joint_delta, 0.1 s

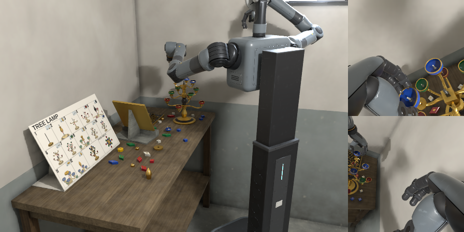R joints 26 94 28 128 104 -97 40, 423 -292 642, 0 1 -100, 99 16 1, 58, tips 17 10 123, 27 84 124, 6 84 124, -13 40 66. L joints 57 27 -34 73 51 -71 3, 729 76 333, 0 1 -100, -81 58 0, 32, tips 17 -23 123, 26 -72 125, 6 -71 124, -14 -43 56. Torso joints 829. Base. Camera -1133 1181 810, 81 -48 -34, -51 -86 -2

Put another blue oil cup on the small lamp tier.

R501500500500501500501499t500501500i500499500m500500500r500500500 L506491496481497514496485t502482496i499511498m500507498r500500500 B500500500
